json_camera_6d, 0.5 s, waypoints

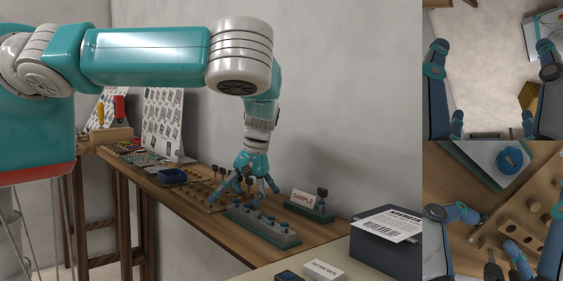R 82 142 835, -15 94 31, -48 -34 81, 44, tips 0 -29 111, 96 0 108, 0 29 111, -96 0 109. L -712 -164 1263, 0 98 18, 96 5 -26, 126, tips 0 73 123, 73 0 123, 0 -73 123, -73 0 123. Base. Camera 294, 0 -98 -18
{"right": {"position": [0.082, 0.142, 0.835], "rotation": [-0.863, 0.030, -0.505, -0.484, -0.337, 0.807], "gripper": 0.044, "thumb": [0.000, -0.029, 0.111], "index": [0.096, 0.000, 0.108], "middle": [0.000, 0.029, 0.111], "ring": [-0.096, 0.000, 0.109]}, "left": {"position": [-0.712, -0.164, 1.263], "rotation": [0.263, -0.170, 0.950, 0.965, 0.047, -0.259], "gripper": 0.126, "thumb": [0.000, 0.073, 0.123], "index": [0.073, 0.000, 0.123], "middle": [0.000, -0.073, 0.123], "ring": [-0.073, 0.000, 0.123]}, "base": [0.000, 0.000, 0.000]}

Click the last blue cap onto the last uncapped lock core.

{"right": {"position": [0.080, 0.139, 0.841], "rotation": [-0.862, 0.030, -0.506, -0.484, -0.342, 0.805], "gripper": 0.040, "thumb": [0.000, -0.026, 0.110], "index": [0.096, 0.000, 0.109], "middle": [0.000, 0.029, 0.111], "ring": [-0.096, 0.000, 0.109]}, "left": {"position": [-0.712, -0.164, 1.263], "rotation": [0.271, -0.171, 0.947, 0.963, 0.046, -0.267], "gripper": 0.126, "thumb": [0.000, 0.073, 0.123], "index": [0.072, 0.000, 0.123], "middle": [0.000, -0.073, 0.123], "ring": [-0.073, 0.000, 0.123]}, "base": [0.000, 0.000, 0.001]}
